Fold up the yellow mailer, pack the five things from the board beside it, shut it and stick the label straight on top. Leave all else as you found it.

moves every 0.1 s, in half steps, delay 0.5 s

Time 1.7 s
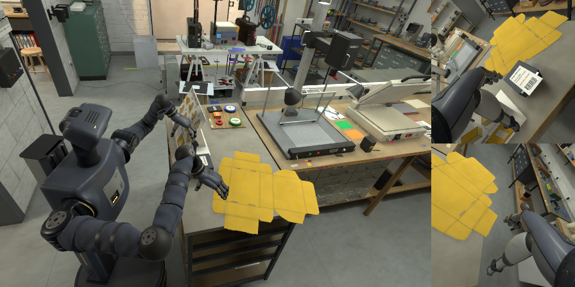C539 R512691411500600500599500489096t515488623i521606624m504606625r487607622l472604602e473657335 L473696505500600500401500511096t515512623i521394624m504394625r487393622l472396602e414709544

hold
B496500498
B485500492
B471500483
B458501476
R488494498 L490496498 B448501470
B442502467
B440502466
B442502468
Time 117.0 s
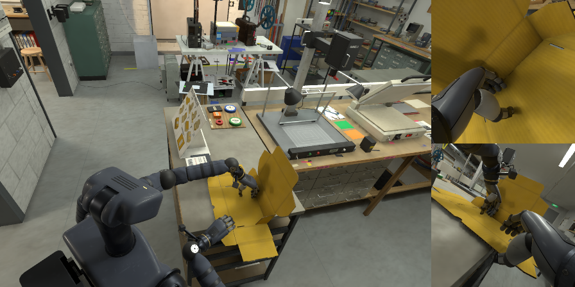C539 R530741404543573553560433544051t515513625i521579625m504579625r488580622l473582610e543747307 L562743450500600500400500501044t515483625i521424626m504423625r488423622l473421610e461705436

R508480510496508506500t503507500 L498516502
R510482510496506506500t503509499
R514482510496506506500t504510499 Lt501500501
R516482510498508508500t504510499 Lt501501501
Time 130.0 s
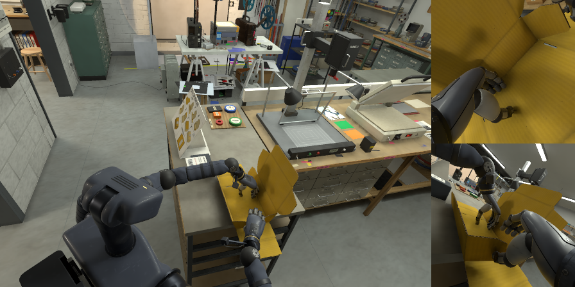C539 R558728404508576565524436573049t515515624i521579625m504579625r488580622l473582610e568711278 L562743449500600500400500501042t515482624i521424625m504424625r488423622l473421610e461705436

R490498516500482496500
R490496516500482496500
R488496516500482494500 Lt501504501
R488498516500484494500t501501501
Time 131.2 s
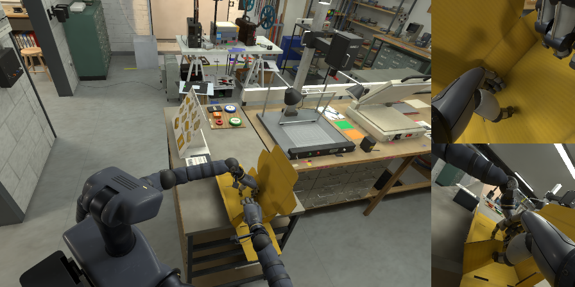C539 R551726414491577564488436576049t515515625i521579625m504579625r488580622l473582610e576694289 L562743450500600500400500501043t515482624i521424625m504423625r488423622l473421610e461705436

R482504510502490494500
R486504508502494496500 Lm500501500
R492504504502496498500t501501499
R496502502
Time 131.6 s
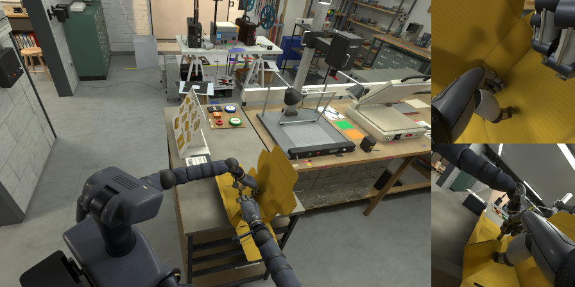C539 R547727418486576563474436572050t515514625i521579625m504579625r488580622l473582610e578686295 L562743450500600500400500501044t515483624i521424625m504423625r488423622l473421610e461705436

hold
hold
R498502502 Lm500499500
R494502502500498498500
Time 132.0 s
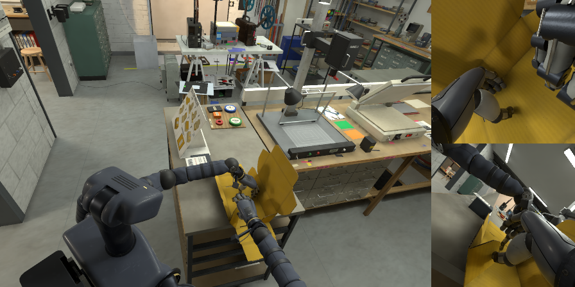C539 R544727419486576563469436570050t515514625i521579625m504579625r488580622l473582610e578685298 L562743450500600500400500501044t515483624i521424625m504424625r488423622l473421610e461705436

R490504502 Lt501504501
R488504504502496498500t501501501
R486504504502494496500 Li500499500
R486504502502494496500 Lt500504501
R486506502502496496500
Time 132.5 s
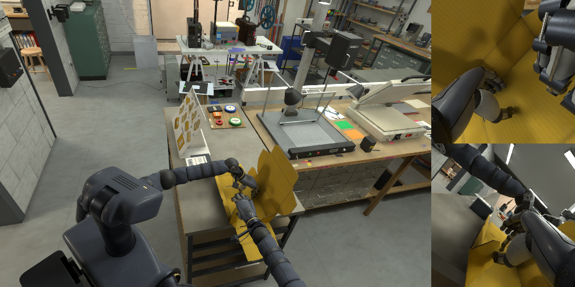C539 R543727419485576564468436569049t515515624i521579625m504579625r488580622l473582610e578686299 L562743450500600500400500501044t515483624i521424625m504424625r488423622l473421610e461705436

R486508502502496498500
R488508504500496498500t501500500 Li500501500
R488506504500496498500
R490504502
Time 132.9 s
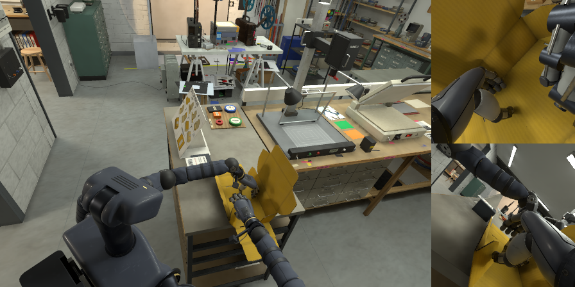C539 R540728420485575564463436567049t515515625i521579625m504579625r488580622l473582610e578686300 L562743450500600500400500501044t515483625i521423625m504423625r488423622l473421610e461705436

R494504502 Lt500504500
R498502502
Rt501500499
hold
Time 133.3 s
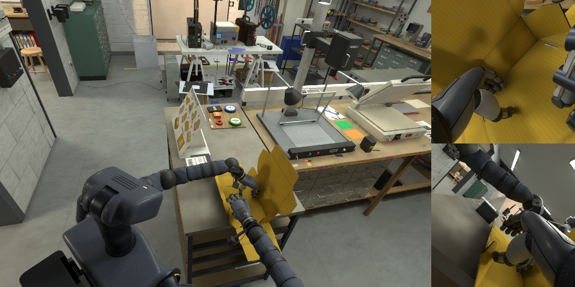C539 R538729420485575564460436566049t515515625i521579625m504579625r488580622l473582610e578687301 L562743450500600500400500501044t515482625i521423625m504423625r488423622l473421610e461705436

hold
R512496500500504502500 Lt500504500
R526490497498508506500
R538488491496514510500
